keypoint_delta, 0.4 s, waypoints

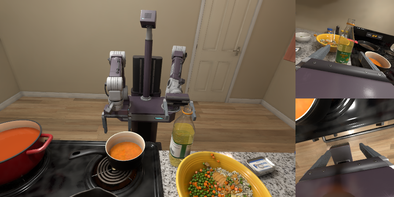R -130 531 619, 0 100 0, -100 0 -2, 110. L 163 384 556, -2 17 -99, -100 1 2, 110. Camera 545, 2 47 88, 100 -5 0

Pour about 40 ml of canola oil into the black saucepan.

R500500500500500500500500500 L499498499496502500505500500
